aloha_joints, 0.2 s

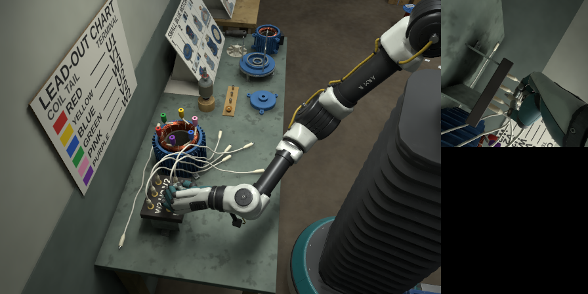R joints 4 30 64 -58 -62 22, 362 -647 145, -41 -90 -18, 91 -41 -3, 0, tips 18 34 106, 19 55 109, 6 45 62, -10 43 56, -22 42 51. Torso joints 458. Base. Camera 752 -300 911, -58 -28 -77, -44 90 0
[0.063, 0.517, 1.113, -1.017, -1.083, 0.378, 0.01, 0.018, 0.034, 0.106, 0.019, 0.055, 0.109, 0.006, 0.045, 0.062, -0.010, 0.043, 0.056, -0.022, 0.042, 0.051, 0.458, 0.000, 0.000, 0.000]

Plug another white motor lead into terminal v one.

[0.074, 0.506, 1.067, -1.046, -1.063, 0.412, 0.00, 0.018, 0.041, 0.103, 0.020, 0.048, 0.105, 0.006, 0.045, 0.062, -0.011, 0.043, 0.057, -0.022, 0.041, 0.052, 0.458, 0.000, 0.000, 0.001]
